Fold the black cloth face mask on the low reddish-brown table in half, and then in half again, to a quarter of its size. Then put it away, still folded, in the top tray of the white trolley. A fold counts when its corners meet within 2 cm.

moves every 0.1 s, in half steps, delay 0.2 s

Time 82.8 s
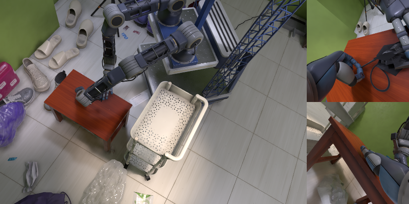C564 R483881437500593464485464408025t546587562i522620582m504629585r485622582e487769497 L446870421500600500547500412000t515467590i516457592m506462553r492464547e514774420

hold
L500498498
hold
hold
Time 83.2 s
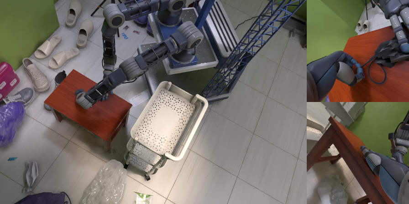C564 R483881437500593464485464408025t546587562i522620582m504629585r485622582e487769497 L446871418500600500548500412000t515467590i516457592m506462553r492464547e514775420

hold
Rr501490509
hold
L502494500
L504486499500498502500
L505480495
L506476491500496500500
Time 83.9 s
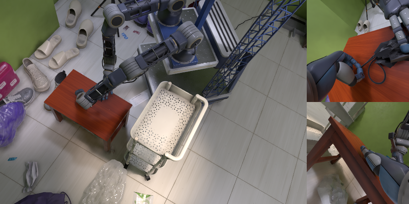C564 R483881437500593464485464408025t546587562i522620582m504629585r485621582e487769497 L446870418500600500548500412000t515467590i516457592m506462553r492464547e514773419

L508480485500494500500
L509490480500492500500
L507504479500492500500
Rr502491510 L503514486
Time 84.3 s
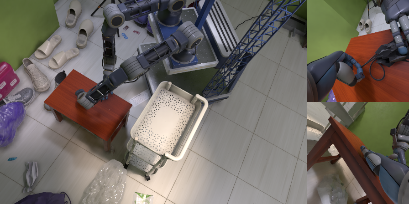C564 R483881437500593464485464408025t546587562i522620582m504629585r485621582e487769497 L447866415500600500552500415000t515467590i516458592m506462553r492464547e516768416

L501518494500498500500
L500514500
Rr501491509 L500508502
Rr501492508
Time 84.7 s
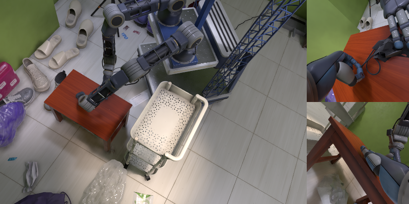C564 R483881437500593464484464408025t546587562i522620582m504629585r486622582e487769497 L448870413500600500554500416000t515467590i516458592m506462553r492464547e516772416

hold
Rr501491508 L500498500
hold
hold
hold
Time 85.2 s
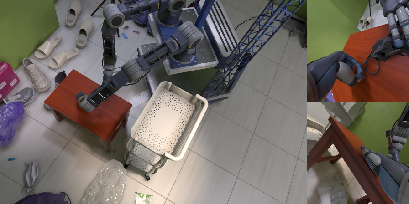C564 R483881437500593464484464408025t546587562i522620582m504629585r485622582e487769497 L447870413500600500554500416000t515467590i516458592m506462553r492464547e516773416

Rr501490509
L501500502
hold
Rr500491509
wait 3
L498498508500502500500
Rr501490510 L496498516500504500500
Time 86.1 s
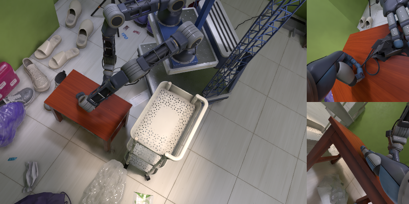C564 R483881437500593464485464408025t546587562i522620582m504629585r485622581e487769497 L448871413500600500554500416000t515467590i516458592m506462553r492464547e516773416

L492498523500508500500
L492498525500508500500
L493500527500506500500
L496500526500506500500
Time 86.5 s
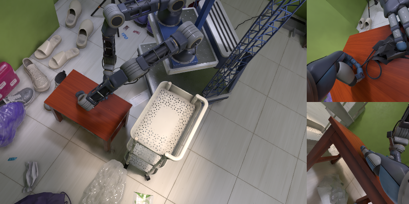C564 R483881437500593464485464408025t546587562i522620582m504629585r485622582e487769497 L446871417500600500550500414000t515467590i516458592m506462553r492464547e515774419

L499498520500506500500
L501498515
hold
L500498502
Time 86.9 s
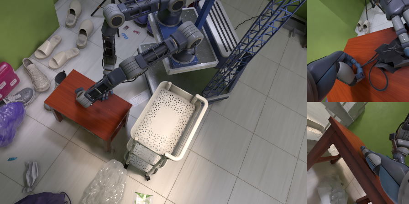C564 R483881437500593464485464408025t546587562i522620582m504629585r485622582e487769497 L445871421500600500547500412000t515467590i516458592m506462553r492464547e513774420

hold
hold
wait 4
L498498501i501505497
L496498501t501496498m500500501r500500501
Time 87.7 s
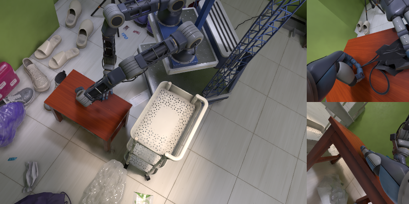C564 R483881437500593464485464408025t546587562i522620582m504629585r485622582e487769497 L445871422500600500547500412000t515467590i516458592m506462553r492464547e513774420

L496498499500498500500i501504498m500500502
L494498499t501497499i501503498r500501502
L492498498498498500500t500497499m500501503r500501502
L492498498498498500500r500501502
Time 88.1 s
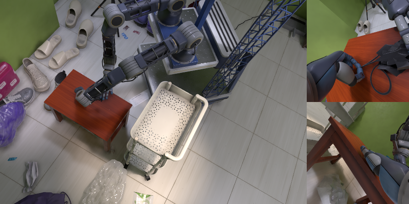C564 R483881437500593464485464408025t546587562i522620582m504629585r485622582e487769497 L444871422500600500548500412000t515467590i516457592m506462554r492464548e513775421

L494498499500498500500t500498499m500501502r500500502
L496498499m500500502r500500502
hold
hold
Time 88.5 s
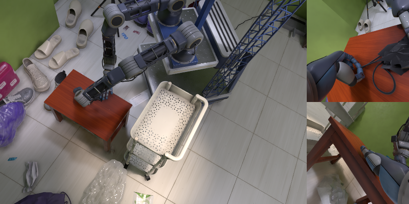C564 R483881437500593464485464408025t546587562i522620582m504629585r485622582e487769497 L443871421500600500549500413000t515468590i517457592m506464557r492465550e513777422

hold
R503496503 Li500503499m500500501r500501501
R503486503
R502476500505500497500r501492508
R496470499507500498500
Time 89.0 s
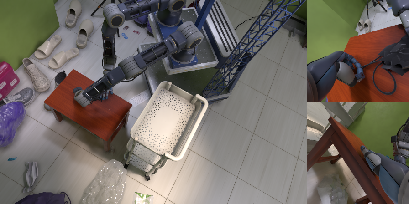C564 R483880437501593464484465408025t546587562i522620582m504629585r485619584e487767497 L443871421500600500549500413000t515468590i516458592m506463558r492466552e513777422

R477476492r501499502 Li500502498
R458486486r500505496
R448494483r500506494
R448498483r500505495
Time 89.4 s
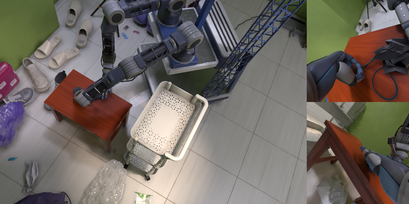C564 R480876436502594467484468407025t546587562i522620582m504629585r486614590e487762497 L442871421500600500549500413000t514468590i516458592m506463559r492466552e513777422

R458504486r500503496
R470512489 L500498500
R484518496r500503497
R497520503
